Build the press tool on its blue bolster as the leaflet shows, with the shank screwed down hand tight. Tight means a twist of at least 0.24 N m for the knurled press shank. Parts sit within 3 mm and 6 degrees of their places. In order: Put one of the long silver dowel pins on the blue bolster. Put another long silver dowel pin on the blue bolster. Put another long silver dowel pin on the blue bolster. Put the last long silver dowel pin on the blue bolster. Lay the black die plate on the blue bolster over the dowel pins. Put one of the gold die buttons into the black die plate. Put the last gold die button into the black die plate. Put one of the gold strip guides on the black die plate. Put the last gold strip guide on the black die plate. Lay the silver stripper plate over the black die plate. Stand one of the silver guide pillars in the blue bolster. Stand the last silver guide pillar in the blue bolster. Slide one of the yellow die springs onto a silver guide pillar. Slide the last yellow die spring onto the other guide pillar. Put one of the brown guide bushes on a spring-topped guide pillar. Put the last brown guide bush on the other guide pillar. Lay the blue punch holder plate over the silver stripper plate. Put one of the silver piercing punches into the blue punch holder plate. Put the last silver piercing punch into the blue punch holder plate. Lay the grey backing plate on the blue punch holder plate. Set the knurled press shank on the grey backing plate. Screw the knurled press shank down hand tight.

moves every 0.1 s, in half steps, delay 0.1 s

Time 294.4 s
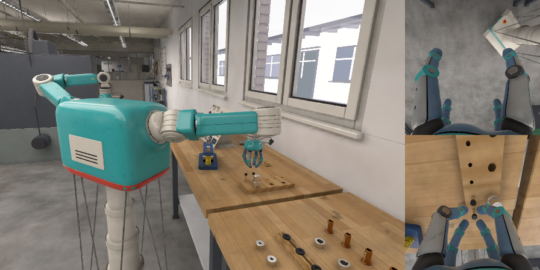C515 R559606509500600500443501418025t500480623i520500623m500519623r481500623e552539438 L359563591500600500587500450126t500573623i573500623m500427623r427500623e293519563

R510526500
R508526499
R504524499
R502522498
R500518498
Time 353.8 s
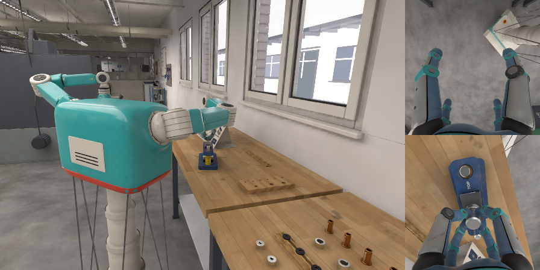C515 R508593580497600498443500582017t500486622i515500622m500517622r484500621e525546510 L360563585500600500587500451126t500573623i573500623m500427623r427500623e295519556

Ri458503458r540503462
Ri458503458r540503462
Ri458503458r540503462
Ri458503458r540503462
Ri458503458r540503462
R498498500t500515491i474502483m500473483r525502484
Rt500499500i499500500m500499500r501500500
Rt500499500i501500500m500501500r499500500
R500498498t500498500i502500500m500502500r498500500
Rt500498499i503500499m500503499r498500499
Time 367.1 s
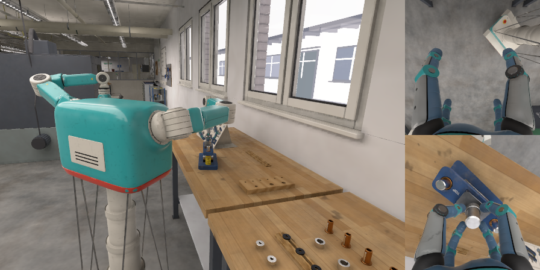C515 R508593580497600498498502600037t500475623i526500623m500525623r475500622e525543510 L360563585500600500587500451126t500573623i573500623m500427623r427500623e295518556

hold
Rt500505500i495500500m500496500r503500500
hold
Ri495500500m500496500r504500500
Rt500505500i495500500m500496500r504500500
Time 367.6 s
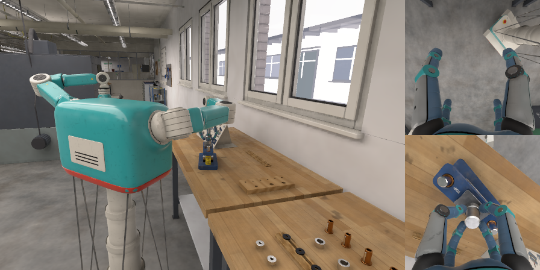C515 R508593580497600498497502600030t500479623i522500623m500522623r477500623e525543510 L360563585500600500587500451126t500573623i573500623m500427623r427500623e295518556

Ri495500500m500496500
R500496498t500505500i495500500m500496500r504500500
Rt500499500i495500500m500496500r504500501
Ri499500500m500496501
Ri500500499m500501500r504500500
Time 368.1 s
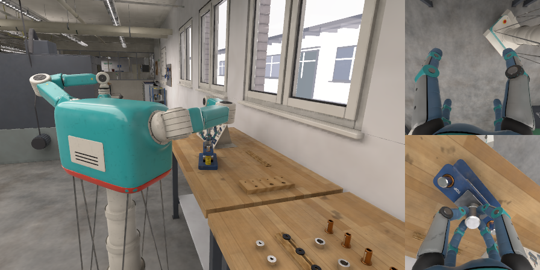C515 R508593580497600498497502600023t500481624i518500624m500518623r482500623e525543510 L360563585500600500587500451126t500573623i573500623m500427623r427500623e295518556

R500498498t500502499i496500498m500498499r502500499
Rt500516492i476500487m500479488r521500488
Rt500526484i464500474m500466475r533500475
R500496498500524498500t500525484i463500472m500466474r534500474
R498496498498568498500r532500475
R498496498496598497500e498508502
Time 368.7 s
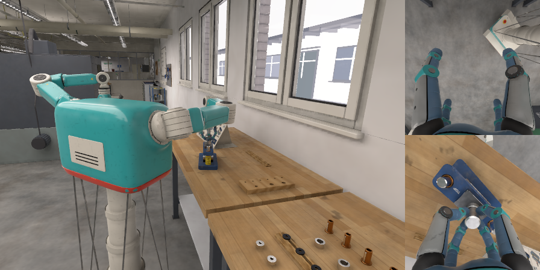C515 R508593580497600498511502599018t500483622i517500623m500515622r486500622e525543510 L361563586500600500587500451126t500573623i573500623m500427623r427500623e295518556

R498496498497606495500m500468476
R498496500497608495500
R498496500499608496500
R498496500499608496500t500526483i462500470m500467473r534500473
R498496500497610495500t500528480i459500465m500463468r537500468
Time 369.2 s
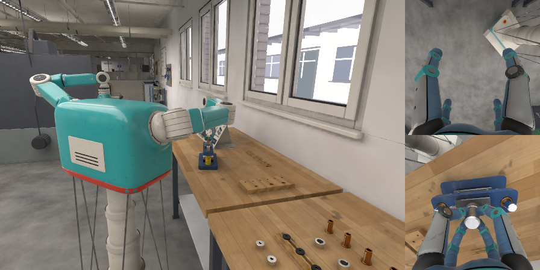C515 R508594580497600498589503545018t500483622i517500623m500515622r485500622e525544510 L361563585500600500587500451126t500573623i573500623m500427623r427500623e295519556

R500496502496610497500t500531476i457500460m500461463r539500463
R500496502498610498500t500532475i456500457m500460461r540500460
R500496502499610496500
R500496502497608495500i457500458
R500496502497608495500
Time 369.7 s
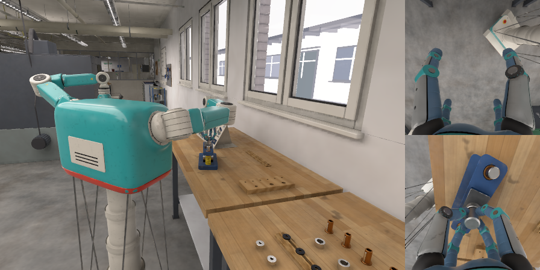C515 R508594580497600498579501438018t500484622i516500622m500515622r485500622e525544510 L360563585500600500587500451126t500573623i573500623m500427623r427500623e295519556

R502496502496610497500
R502496500496608497500
R502496500497608495500
R502496500497610495500e498508500
R502496500496610497500m500459460
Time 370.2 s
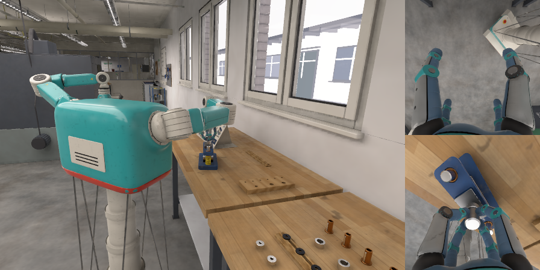C515 R508594580498600498499498400017t500484621i516500622m500515622r485500622e525545510 L360563585500600500587500451126t500573623i573500623m500427623r427500623e295519556

R502496500496610497500
R500496500497610495500
R500496500497608495500
R500496498496608497500
R502496498498608498500
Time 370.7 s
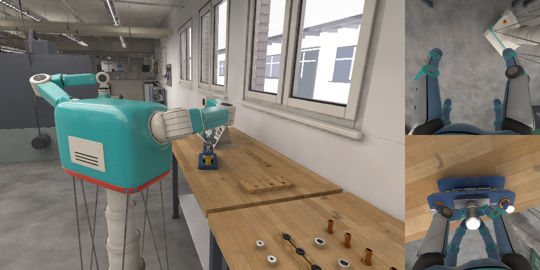C515 R508594580497600498409497458017t500484621i516500622m500515622r485500622e525546510 L360563585500600500587500451126t500573623i573500623m500427623r427500623e295518556

R500496498496608497500
R500496498496610497500
R500496498496610497500
R500496498496608497500
R500496498496610497500
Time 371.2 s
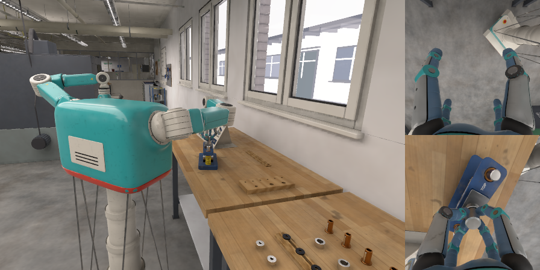C515 R508594580497600498417499556017t500484621i517500623m500515622r486500622e525546511 L360563585500600500587500451126t500573623i573500623m500427623r427500623e295518556

R500496498498584498500
R500496498500540498500
Rt500527482i460500466m500463468r536500470
Rt500523486i464500473m500467475r531500477
hold
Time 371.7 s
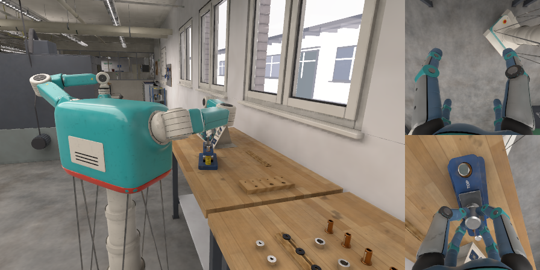C515 R508594580497600498444500583018t500484622i517500623m500515622r486500622e525546510 L360563585500600500587500451126t500573623i573500623m500427623r427500623e295518556

Ri464500472
Rt500519489i469500479m500472481r527500482
Rt500507497i488500495m500489495r510500495
Rt500499500i501500500m500501500r499500500
Rt500498500i502500500m500502500r498500500
Rt500497500i503500500m500503500r497500500
Rt500496499i503500499m500503499r497500499
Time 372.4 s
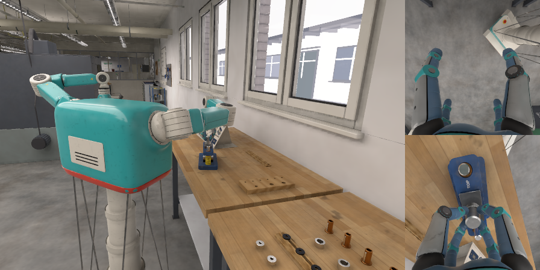C515 R508594580497600498444500583025t500480622i521500624m500518623r482500622e525546510 L360563585500600500587500451126t500573623i573500623m500427623r427500623e295518556

Rt500493500i507500499m500508500r492500500
R498496498t500496501i505500500r493500501
Rt500497501m500505501r494500501
Ri501500500
R498498498500492500500
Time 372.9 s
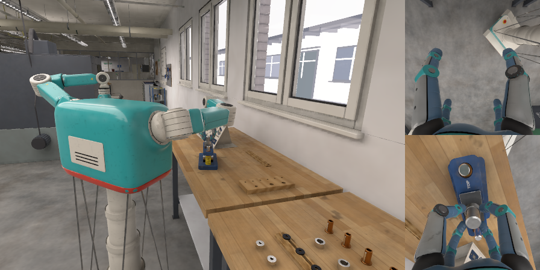C515 R508594580497600498444500583037t500475623i526500623m500525623r475500623e525546510 L360563585500600500587500451126t500573623i573500623m500427623r427500623e295518556

R498498498500454502500
R500496498502414502500
R500496500504396503500
R498498500503392505500
R498498498501390504500
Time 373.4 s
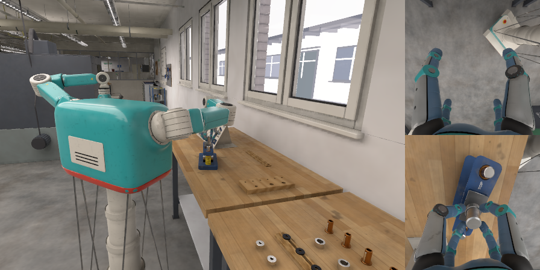C515 R508594580497600498401497514037t500475623i526500623m500525623r475500623e525545510 L360563585500600500587500451126t500573623i573500623m500427623r427500623e295518556

R498496498504392503500
R500496500504392503500
R500496498504390503500
R498498498504390503500
R498498498502392502500
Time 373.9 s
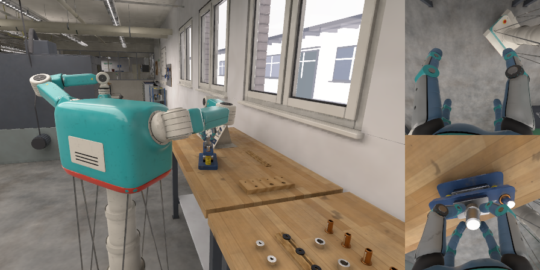C515 R508594580497600498429497429037t500475623i526500623m500525623r475500623e525545510 L360563585500600500587500451126t500573623i573500623m500427623r427500623e295518556

R500496498502392502500
R500496500503392505500
R500496500503392505500
R500498498504390503500
R498498498504390503500
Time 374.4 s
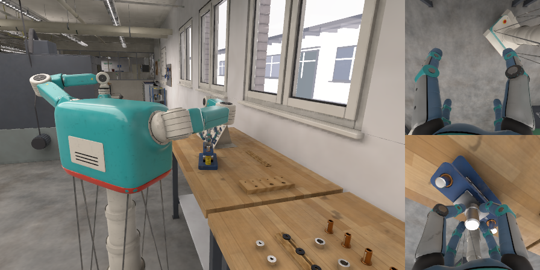C515 R508594580497600498534499406037t500475623i526500623m500525623r475500623e525544510 L360563585500600500587500451126t500573623i573500623m500427623r427500623e295518556

R498496498502392502500
R500496500501392504500
R500498500503392505500
R498498498503392505500
R500498498504392503500
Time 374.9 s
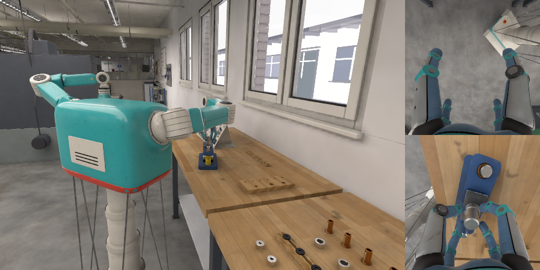C515 R508594580497600498595502469037t500475623i526500623m500525623r475500623e525544510 L360563585500600500587500451126t500573623i573500623m500427623r427500623e295518556

R500496498504392503500
R498496498504392503500
R498498498501390504500e498508502
R500498498501392504500
R500498500504392503500
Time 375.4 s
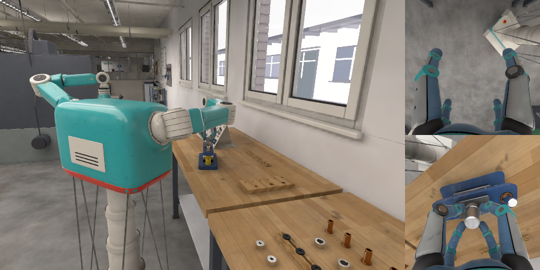C515 R508594580497600497575504566037t500475623i526500623m500525623r475500623e525545510 L360563585500600500587500451126t500573623i573500623m500427623r427500623e295519556

R500494500504392503500
R498496498502392502500
R498498498502398502500
R498498498502436502500
hold
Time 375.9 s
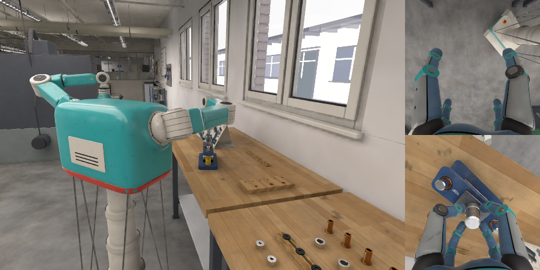C515 R508594580497600498497502600037t500475623i526500623m500525623r475500623e525544510 L360563585500600500587500451126t500573623i573500623m500427623r427500623e295519556

R500498500500496500500
R500498500500500500500t500504500i496500500m500495500r504500500
Rt500505500i495500500
Rm500494500r504500500
Rt500505500i495500500m500494500r505500500
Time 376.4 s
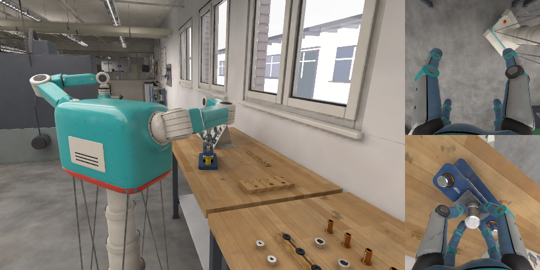C515 R508594580497600498496502600028t500479623i521500623m500520624r478500623e525544510 L360563585500600500587500451126t500573623i573500623m500427623r427500623e295519556

Rt500505500i495500500m500494500
Rt500505500i495500500m500494500r505500500
Rt500499500i499500500m500494500r505500500
Rm500499499r505500500
Rr503500500
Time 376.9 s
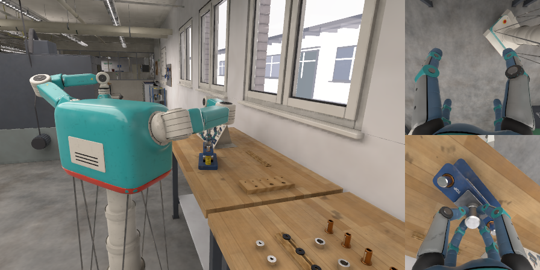C515 R508594580497600498496502600023t500480623i519500624m500517624r484500624e525544510 L360563585500600500587500451126t500573623i573500623m500427623r427500623e295519556

Rt500516493i479500489m500478487r519500489
Rt500526485i465500476m500465474r531500476
Rt500526483i464500473m500463471r533500473
R498496498500508500500m500464472
R498496498500546498500t500525484r532500475
R498496498498586498500
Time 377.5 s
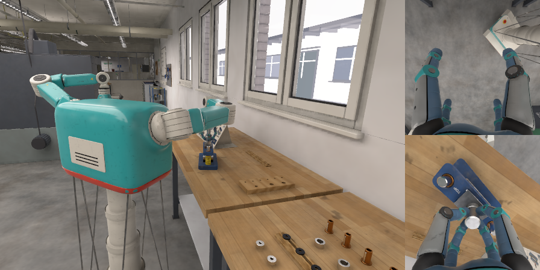C515 R508594580497600498503502600018t500484622i517500623m500515623r486500622e525544510 L361563585500600500587500451126t500573623i573500623m500427623r427500623e295519556

R498496498496604497500
R498496500496608497500
R498496500499608496500
R498496500499608496500t500526482i464500472m500463470r534500473
R498496500497610495500t500529479i461500467m500460464r537500467
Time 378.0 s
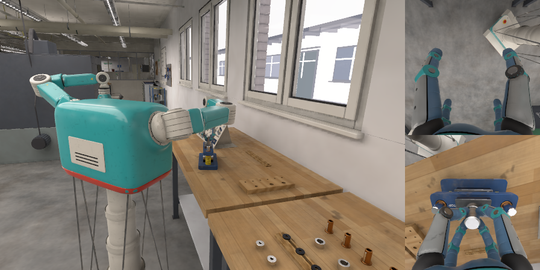C515 R508594580497600498584503554018t500484622i517500622m500515623r485500622e525544510 L361563585500600500587500451126t500573623i573500623m500427623r427500623e295519556

R500496500496608497500t500532476i459500462m500457459r539500462
R500496502498610498500t500533474i458500459m500456456r541500459
R500496502499608496500i458500460
R500496502497608495500e496508501
R500494502496610497500
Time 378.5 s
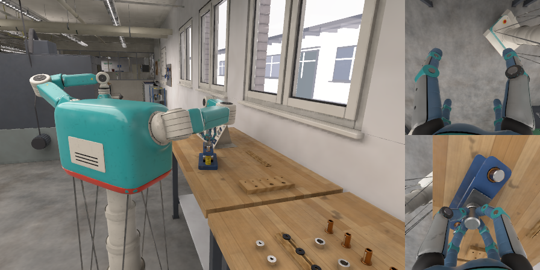C515 R508594580497600498590502456017t500484622i516500622m500515623r485500622e525545510 L360563585500600500587500451126t500573623i573500623m500427623r427500623e295518556

R502494502496610497500
R502496502497610495500
R500496502497608495500
R502496500497610495500
R502496500497610495500
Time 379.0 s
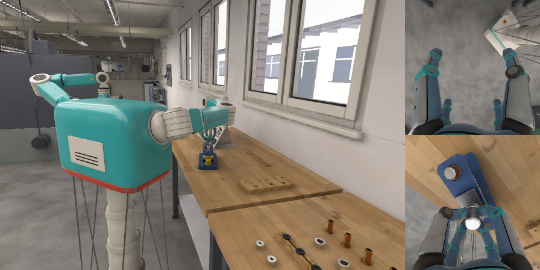C515 R507594580497600498499498400017t500484622i516500622m500515623r486500622e525545510 L360563585500600500587500451126t500573623i573500623m500427623r427500623e295518556

R502496500497608495500t500532475m500456455r540501460
R502496500496608497500
R502496498498608498500
R502496498497608495500
R502496498496608497500
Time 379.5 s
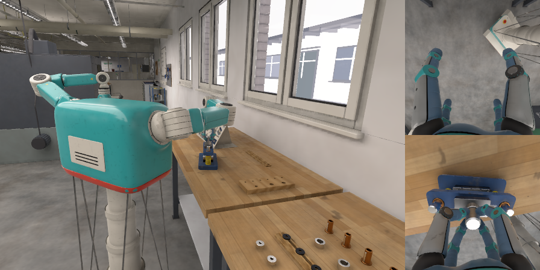C515 R508594580497600499420497440017t500484622i516500622m500515623r486500622e525545510 L360563585500600500587500451126t500573623i573500623m500427623r427500623e295518556

R500496498496610497500
R500496498496610497500
R500496498496608497500
R500496498496608497500
R500496498496610497500
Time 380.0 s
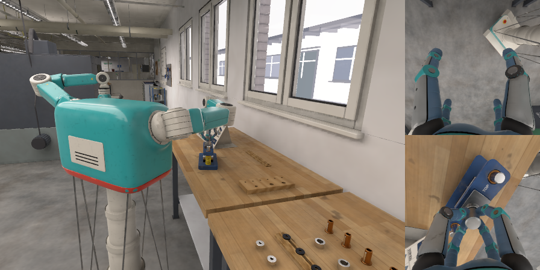C515 R508594580497600498411498546017t500484622i517500622m500515623r486500622e525546510 L360563585500600500587500451126t500573623i573500623m500427623r427500623e295518556

R501494496496602497500e497510504
R501494496498562498500i458501460m499456454r540501461
hold
R498494498500504500500
hold
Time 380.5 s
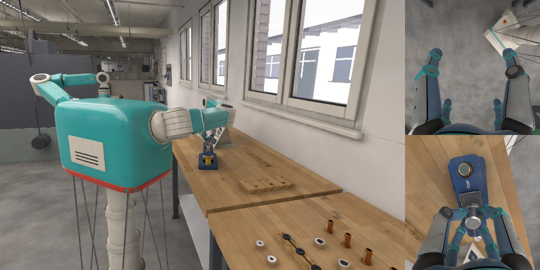C515 R508594580497600498444500583017t500484622i517500622m500515623r486500622e525547510 L360563586500600500587500451126t500573623i573500623m500427623r427500623e295518556

Ri458501460m499456454r540501462
Ri458501460m499456454r540501462
Ri458501460m499456454r540501462
Ri458501460m499456454r540501462
R499492496i458501460m499456454r540501462
Ri458501460m499456454r540501462
Ri458501460m499456454r540501462
Ri458501460m499456454r540502462
